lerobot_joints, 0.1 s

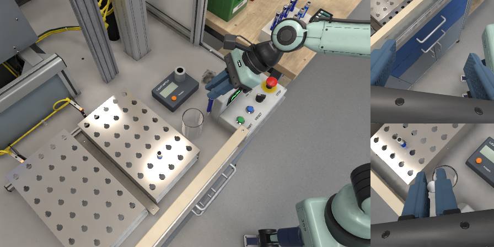R joints 16 -8 -19 104 19 42 120, 371 -437 1119, 64 8 -76, 12 -99 0, 14. L joints -7 -9 1 113 32 69 71, 290 60 1185, 5 -78 -63, -96 13 -23, 94. Torso joints 339. Camera 486 -64 1675, -6 -45 -89, -100 6 4
{"right_j1.pos": 15.8, "right_j2.pos": -7.9, "right_j3.pos": -19.2, "right_j4.pos": 103.6, "right_j5.pos": 19.1, "right_j6.pos": 42.3, "right_j7.pos": 119.6, "right_grip.pos": 15, "left_j1.pos": -6.8, "left_j2.pos": -8.8, "left_j3.pos": 1.4, "left_j4.pos": 112.7, "left_j5.pos": 32.4, "left_j6.pos": 68.7, "left_j7.pos": 71.4, "left_grip.pos": 100, "t1.pos": 339.4}

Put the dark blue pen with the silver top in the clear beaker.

{"right_j1.pos": 15.7, "right_j2.pos": -6.6, "right_j3.pos": -19.2, "right_j4.pos": 102.6, "right_j5.pos": 19.3, "right_j6.pos": 42.2, "right_j7.pos": 119.8, "right_grip.pos": 7, "left_j1.pos": -6.8, "left_j2.pos": -8.8, "left_j3.pos": 1.4, "left_j4.pos": 112.7, "left_j5.pos": 32.5, "left_j6.pos": 68.7, "left_j7.pos": 71.4, "left_grip.pos": 100, "t1.pos": 339.4}
